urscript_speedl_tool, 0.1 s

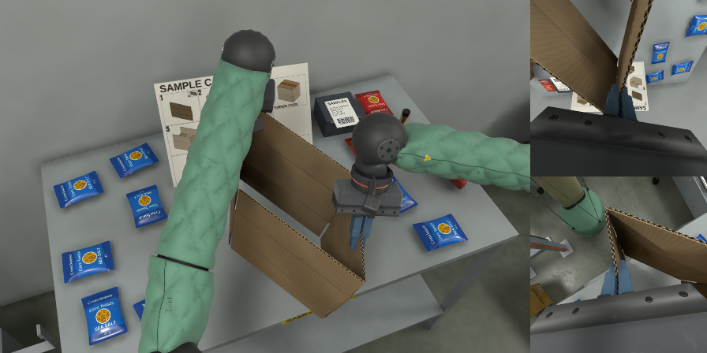R 182 765 429, -6 91 -40, -100 -8 -1, 3. L -40 691 669, -10 96 27, -100 -9 -2, 3. Base. Camera 1110, 1 80 60, 100 -2 0

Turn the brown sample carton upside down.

speedl(in_tool([0.015, 0.049, 0.024, 0.00, 0.26, 0.23]), a=5) # right
rq_move(254) # right
speedl(in_tool([-0.082, -0.063, 0.108, 0.15, 0.26, 0.17]), a=5) # left
rq_move(254) # left
set_base([0.000, 0.000, 0.00])
